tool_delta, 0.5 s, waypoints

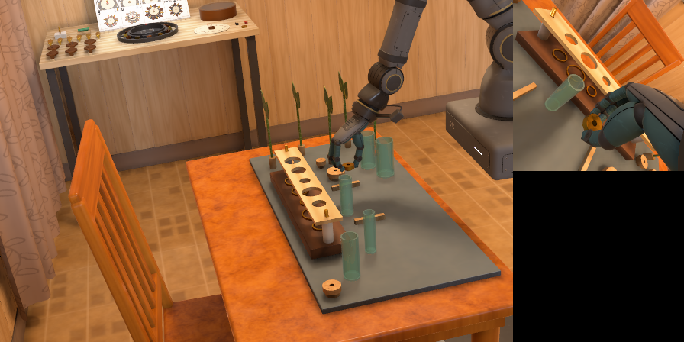R 131 738 1519, 0 100 0, -97 0 -26, 20, tips 12 22 104, 18 56 105, 4 54 105. Base. Camera 845, -5 43 90, 99 11 0

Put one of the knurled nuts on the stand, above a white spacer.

R644593462498499497485t501508498i500496499m500497499 B500500500
